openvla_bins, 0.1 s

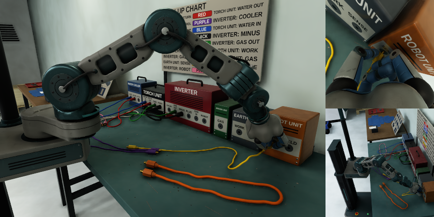R 375 123 729, 52 60 60, 63 20 -75, 12, tips 0 -16 158, -13 0 129, 0 15 156, 23 0 97. Base. Camera 391, -2 -96 -28

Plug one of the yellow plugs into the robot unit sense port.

128 127 129 128 128 128 0 128 128 128 128 128 128 128 128 128 128 128 128 128 128 128
